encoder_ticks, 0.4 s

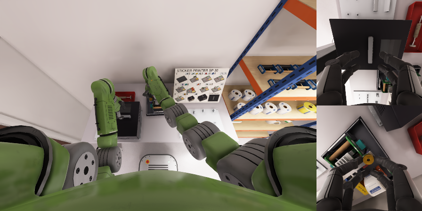R joints -26 40 7 50 139 119 109, 587 51 114, 0 0 -100, 55 83 0, 25, tips 18 -21 147, 18 20 147, -18 9 146, -18 -8 146. L joints 10 -38 82 71 116 152 -73, 409 253 197, 0 0 -100, 100 0 0, 46, tips 18 31 147, 18 -31 147, -18 -31 146, -18 31 147. Torso joints 848. Base. Head 0 60. Camera 101 1 827, 50 0 -87, 0 -100 0
1751,2502,2128,2615,3635,3406,3290,25,18,-21,147,18,20,147,-18,9,146,-18,-8,146,2157,1612,2979,2858,3370,3781,1216,46,18,31,147,18,-31,147,-18,-31,146,-18,31,147,848,0,0,2048,2049,2731

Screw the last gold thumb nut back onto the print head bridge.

1746,2504,2138,2598,3641,3393,3099,34,18,-26,147,18,24,147,-18,23,147,-18,-23,147,2156,1611,2980,2859,3370,3781,1216,46,18,30,147,18,-31,146,-18,-32,146,-18,32,147,848,0,0,2048,2049,2731
